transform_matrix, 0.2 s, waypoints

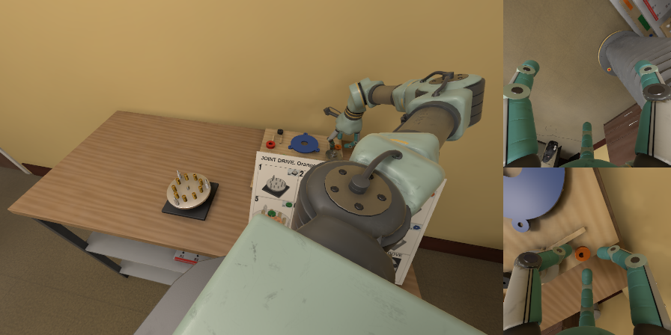R 105 -813 55, 4 -18 -98, -62 -78 12, 41, tips 0 -34 147, 22 13 147, -23 13 146. L 346 291 384, 0 0 -100, 0 -100 0, 142, tips 0 82 147, 71 -41 147, -71 -41 147. Base. Head -58 48. Camera 64 -69 628, 35 -57 -74, -85 -53 0
right matrix: 0.784 -0.619 0.037 0.105 -0.604 -0.776 -0.185 -0.813 0.143 0.122 -0.982 0.055; gripper: 0.041; thumb: 0.000 -0.034 0.147; index: 0.022 0.013 0.147; middle: -0.023 0.013 0.146
left matrix: 1.000 0.000 -0.002 0.346 0.000 -1.000 0.000 0.291 -0.002 0.000 -1.000 0.384; gripper: 0.142; thumb: 0.000 0.082 0.147; index: 0.071 -0.041 0.147; middle: -0.071 -0.041 0.147
base: 0.000 0.000 0.000
head: -1.015 0.837

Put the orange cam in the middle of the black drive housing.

right matrix: 0.771 -0.637 0.013 0.104 -0.634 -0.768 -0.088 -0.812 0.066 0.059 -0.996 0.055; gripper: 0.037; thumb: 0.000 -0.027 0.147; index: 0.023 0.013 0.147
left matrix: 1.000 0.001 -0.001 0.346 0.001 -1.000 -0.002 0.291 -0.001 0.002 -1.000 0.384
head: -1.013 0.837
